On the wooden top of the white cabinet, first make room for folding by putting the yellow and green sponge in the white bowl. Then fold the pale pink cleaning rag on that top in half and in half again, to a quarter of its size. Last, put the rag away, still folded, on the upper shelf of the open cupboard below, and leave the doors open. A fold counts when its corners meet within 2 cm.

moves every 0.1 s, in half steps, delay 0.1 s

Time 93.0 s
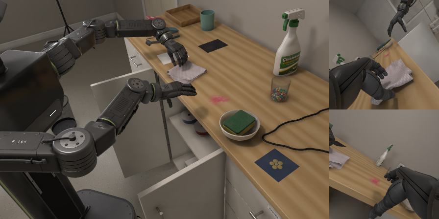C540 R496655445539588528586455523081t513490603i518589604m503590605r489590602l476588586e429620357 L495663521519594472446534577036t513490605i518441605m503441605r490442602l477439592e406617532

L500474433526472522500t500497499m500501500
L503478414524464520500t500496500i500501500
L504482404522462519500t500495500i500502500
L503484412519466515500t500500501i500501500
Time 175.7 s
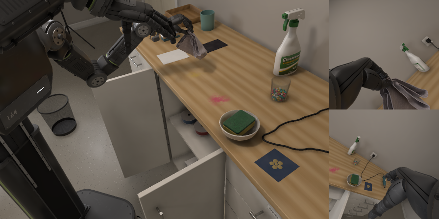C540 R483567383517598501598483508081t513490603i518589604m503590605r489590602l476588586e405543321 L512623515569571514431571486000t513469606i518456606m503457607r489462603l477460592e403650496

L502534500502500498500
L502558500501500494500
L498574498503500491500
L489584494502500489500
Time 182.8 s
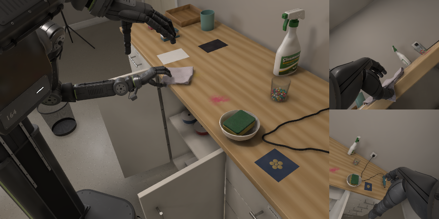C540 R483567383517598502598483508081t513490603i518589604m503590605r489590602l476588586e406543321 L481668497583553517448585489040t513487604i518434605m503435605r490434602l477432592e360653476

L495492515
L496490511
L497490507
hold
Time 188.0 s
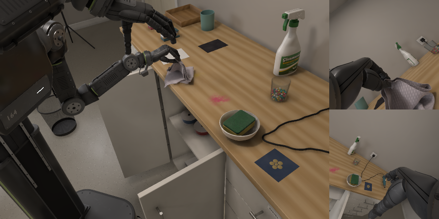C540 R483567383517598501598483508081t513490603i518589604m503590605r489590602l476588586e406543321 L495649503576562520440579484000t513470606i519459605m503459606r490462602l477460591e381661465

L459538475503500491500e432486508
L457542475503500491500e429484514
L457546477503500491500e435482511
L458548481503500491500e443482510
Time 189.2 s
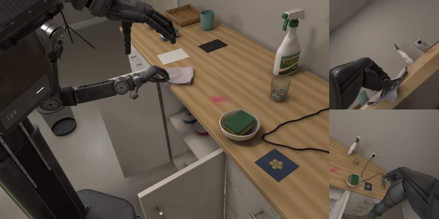C540 R483567383517598502598483508081t513490603i518589604m503590605r489590602l476588586e406543321 L481667497582553522449585487000t513470606i519459605m503459606r490462602l477460591e361655470

hold
hold
hold
hold
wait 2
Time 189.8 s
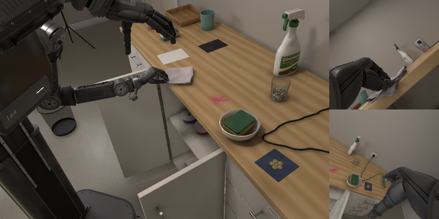C540 R483567383517598501598483508081t513490603i518589604m503590605r489590602l476588586e406543321 L481668497582553521449585486000t513470606i519459605m503459606r490462602l477460591e361654471

L500498500
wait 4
L496502499
L496504499
L494506499t500487496i499504498m500503498r500497501l500497501
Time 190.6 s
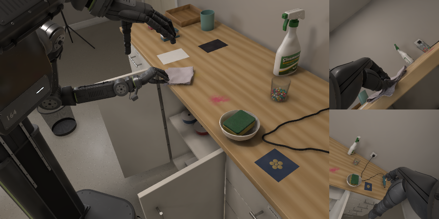C540 R483567383517598501598483508081t513490603i518589604m503590605r489590602l476588586e406543321 L481668497582553521449585486000t513470606i519459605m503459606r490462602l477460591e361655471

Lt500495498i499498500m500497499r500493501l500493501
Lt500500499i499494500m500493499r500490500l500491500
Li499494500m501493499l500492500
Lt499502499i499494499r500495500
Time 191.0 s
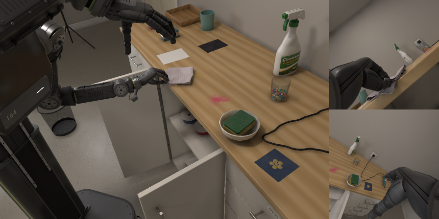C540 R483567383517598501598483508081t513490603i518589604m503590605r489590602l476588586e406543321 L480669497582553521449585486002t513469605i518455605m503454606r490454602l477453592e360654471

Li500497500m500498500
Lt500501500i500499500
Lt500503500i500498500m500498500r500497500l500496500
L500496500i500498500
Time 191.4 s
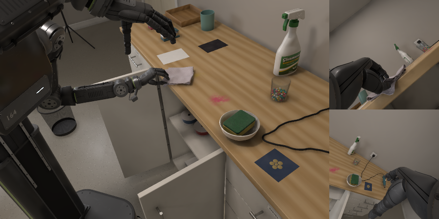C540 R483567383517598501598483508081t513490603i518589604m503590605r489590602l476588586e406543321 L480669497582553521449585486008t513471604i518450605m503450605r490451602l476449592e360654471

L500494500m500497500r500497500
L502492500t500504500i500496500m500496500r500496500l500496500
L502490500t500503500i500497500m500497500r500497500l500498500
L502490500t500505500i500495500m500496500r500495500l500496500
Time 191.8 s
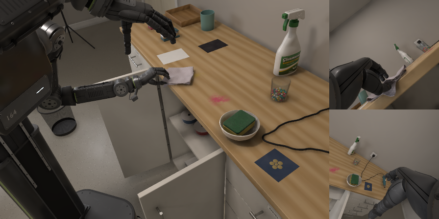C540 R483567383517598501598483508081t513490603i518589604m503590605r489590602l476588586e406543321 L481668497582553521449585486016t512475604i517447605m504446605r490446602l476444592e361654471

L502492502r500497500
hold
L500496500
hold
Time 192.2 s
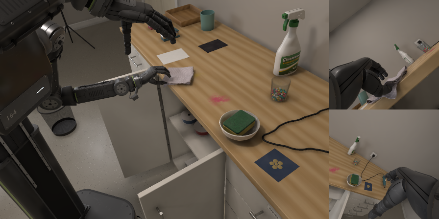C540 R483567383517598502598483508081t513490603i518589604m503590605r489590602l476588586e406543321 L481667498582553521449585486022t512478604i518443605m503444605r489443602l476442592e361655471

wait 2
L491498497t500505500i500495500m500495500r500495500l500495500
L483498495502500502500t500503500i500497500m500497500r500497500l500497500
L472496491t500508500i500493500m500492500r500492500l500492500
L468496489t500508500i500492500m500492500r500492500l501492500
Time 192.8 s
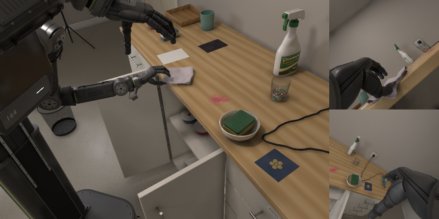C540 R483567383517598501598483508081t513490603i518589604m503590605r489590602l476588586e406543321 L480667497582553522449585487028t512481604i518440605m503440605r489440602l476438592e361654470

L461498488e464482504
L459502487t500501500i500499500m500499500r500499500l500500499e461478511
L459508485t501504500i500496500m500496500r500496500l500496500e460476517
L461514485t501504500m500496500r500496500l500496500e465476518
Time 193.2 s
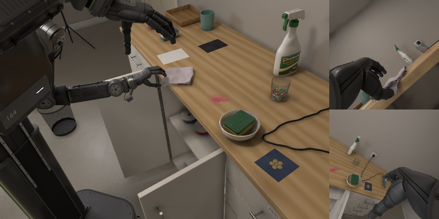C540 R483567383517598502598483508081t513490603i518589604m503590605r489590602l476588586e406543321 L474667495582553522448585487042t512488604i518433605m503433605r489433602l477432592e354651470

L465520486e471478521
L469522487t500502500
L478518492
hold
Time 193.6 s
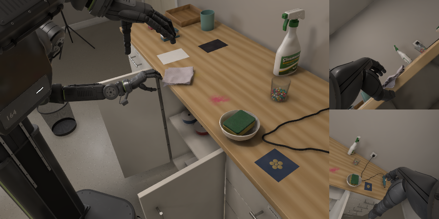C540 R483567383517598502598483508081t513490603i518589604m503590605r489590602l476588586e406543321 L470670493582553522449585487049t513492604i518430605m503430605r489429602l477428592e350648473

hold
hold
hold
L511498504
L522498508498500500500
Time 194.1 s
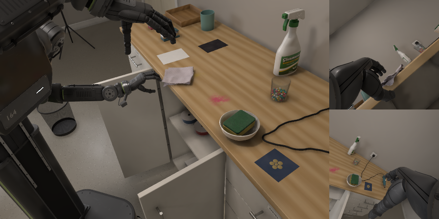C540 R483567383517598502598483508081t513490603i518589604m503590605r489590602l476588586e406543321 L469671493582553522448585487050t513492604i518430605m503430605r489429602l477428592e350648474

L535498512
L541498515498500498500
L542498517
L539496515
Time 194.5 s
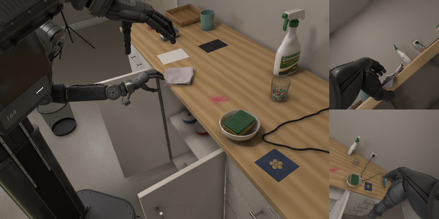C540 R483567383517598502598483508081t513490603i518589604m503590605r489590602l476588586e406543321 L474671495582553521449585486050t513492604i518430605m503429605r489429602l477428592e355651474

L537496514
L533496515
L531496513
L526496512t500498500i500502500m500502500r500502500l500502500
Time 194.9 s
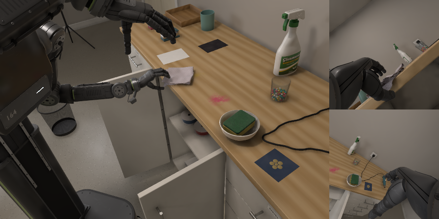C540 R483567383517598501598483508081t513490603i518589604m503590605r489590602l476588586e406543321 L480670497582553521449585486050t513492604i518430605m503429605r489429602l477428592e360653475

L517490507t500494500i500503500m500501500
L509486505t500497500m500502500l500501500
L500482502i500501500r500506500l500505500
L498482500t500495500i500503500m500503500r500507500l500506500
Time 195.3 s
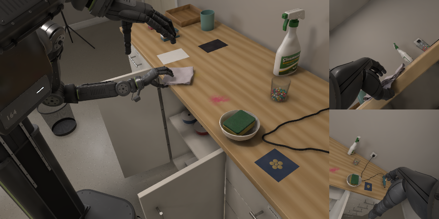C540 R483567383517598501598483508081t513490603i518589604m503590605r489590602l476588586e406543321 L483670498582553521449585486044t513488604i518432605m503431605r489431602l477430592e363654475

L496482499500500500500t500496500i500505500m500505500r500504500l500503500
L496482499t500496500m500505500r500505500l500503500
L494484499t500496500i500505500m500505500l500503500
L494484499t499500500i500501500m500501500r500504500l500505500
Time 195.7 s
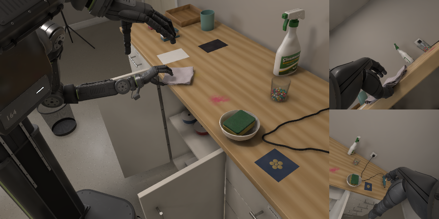C540 R483567383517598501598483508081t513490603i518589604m503590605r489590602l476588586e406543321 L483667498582553521449585486036t513485604i518436605m503435605r489437602l477434592e362654474

Lt500495499i500503499m500502499r500504500l500505500
Lt500499500i500502500m500503500r500500499l500500499
L498496498t500497500i500501500m500501500r500503500l500503500
Lt500494499i500503500m500502500
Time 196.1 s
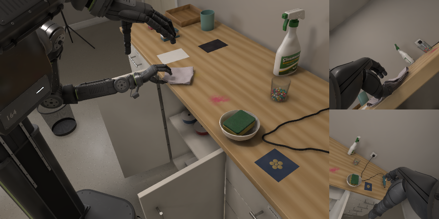C540 R483567383517598501598483508081t513490603i518589604m503590605r489590602l476588586e406543321 L482666498582553521449585486029t513481604i518440605m503438605r489442602l477440592e362654473

Lt500497500i500503500m500504500r500501500l500502500
L498496498t500498500i500501500m500502500r500502500l500503500
Lt500501500i500500501m500501500r500499500l500499500
Lt500499500i500501500m500501500r500503500l500503500
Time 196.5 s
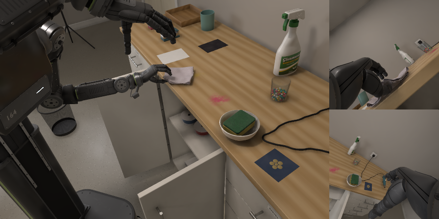C540 R483567383517598501598483508081t513490603i518589604m503590605r489590602l476588586e406543321 L482665498582553521449585486023t513478604i518442605m503442605r489443602l477442592e362655472

L496500501t500494499i500504500r500503500
L496502501t500497501i500505500m500505500r500504500l500504500
L494504499t500497501i500505500m500505500
L494504499t500498501i500505500m500505500r500504500l500504500
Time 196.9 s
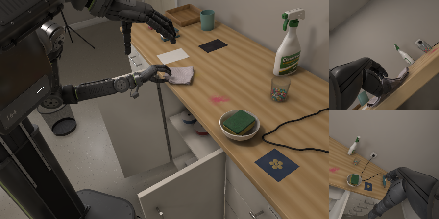C540 R483567383517598502598483508081t513490603i518589604m503590605r489590602l476588586e406543321 L482666498582553521449585486017t513475604i518446605m504445605r489447602l477445592e362654473

L493504497t500496500i500505500m500505500
L494506499t500497499i500502500m500501500r500505500l500505500
L494506499t500492498i500504499m500502499r500505500l500505500
L494506499t500496500i500505500m500504500l500505500
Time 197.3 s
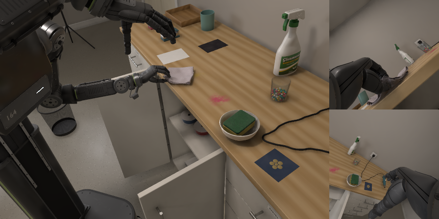C540 R483567383517598501598483508081t513490603i518589604m503590605r489590602l476588586e406543321 L482666498582553521449585486009t513471604i517450605m504449605r489451602l477450592e361654473

L491506497r500505500l500506500
L491506497t500498500i500505500m500504500r500505500l500506500
Lt500495500i500506499m500505500r500505500l500506500
L496502499t500494500i500507499m500505500r500506500
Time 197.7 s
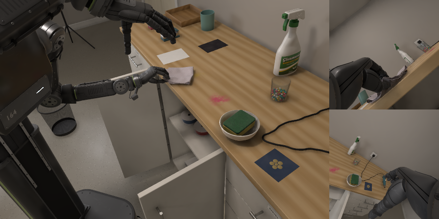C540 R483567383517598501598483508081t513490603i518589604m503590605r489590602l476588586e406543321 L481668498582553521449585486003t513469605i518454606m503453605r489457602l476457592e360654474

Lt500493500m500506500
Lt500497499i500507498m500507499
Lt500495498i499505498
Lt501487497i499506498m500504498
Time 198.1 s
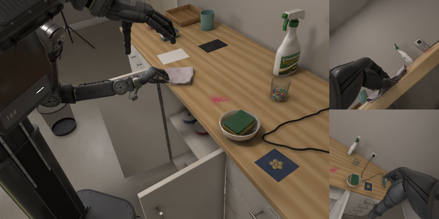C540 R483567383517598501598483508081t513490603i518589604m503590605r489590602l476588586e406543321 L481668498582553521449585486002t513471606i519456606m503456607r489462603l476460592e360653474

Lt501481495i499507497m501504497
Lt501479494i499507497
Lt501480494m501505497
Lm500506497
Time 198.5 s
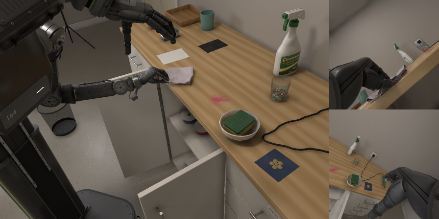C540 R483567383517598501598483508081t513490603i518589604m503590605r489590602l476588586e406543321 L481668498582553521449585486001t512470606i518457606m504456607r489462602l476460592e360653474

L498496500
L502486500500500502500
L506472499
L512454500499500506500
L516436499499500506500
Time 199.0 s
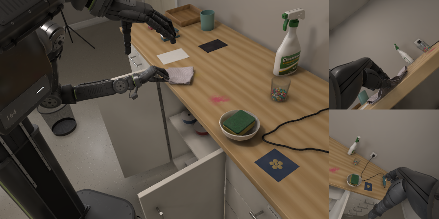C540 R483567383517598501598483508081t513490603i518589604m503590605r489590602l476588586e406543321 L481666498582554521448584486001t512470606i517457606m503456607r489462602l476460592e361654473

L522424498497502509500e548526429
L525416494497502509500e560526439
L533408492498502511500e569524455
L536404488498502511500e577522476
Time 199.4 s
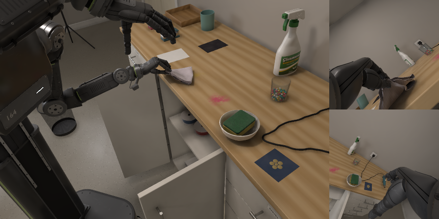C540 R483567383517598501598483508081t513490603i518589604m503590605r489590602l476588586e406543321 L486653497579558519443581486001t512470606i517457606m503456607r489462602l476460592e369658462

L539402481498502513500e580518494
L539404467498504513500e578514507
L533416444498504511500e568510506
L526432418498504511500e553506501
